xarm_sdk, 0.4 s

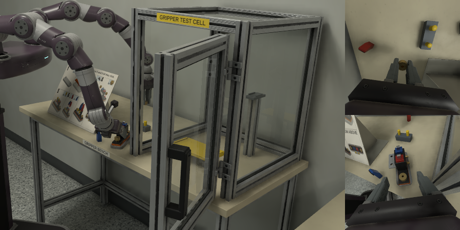R 497 -31 76, 6 79 -61, 100 -8 -1, 76. L 542 353 111, -1 1 -100, -66 -75 0, 23. Base. Camera 965 -1600 711, -13 94 -32, 99 16 4
right.set_servo_cartesian([496.8, -31.0, 76.2, -179.5, -52.1, 85.0])
right.set_gripper_position(684)
left.set_servo_cartesian([541.9, 352.9, 110.7, -179.8, 0.6, -41.0])
left.set_gripper_position(209)
base.move(0.0, 0.0, 0.0)

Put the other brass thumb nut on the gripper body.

right.set_servo_cartesian([496.8, -31.4, 76.2, -179.4, -52.1, 84.9])
left.set_servo_cartesian([540.8, 238.0, 106.2, -180.3, 0.3, -52.6])
left.set_gripper_position(0)
base.move(-0.1, 0.0, 0.0)
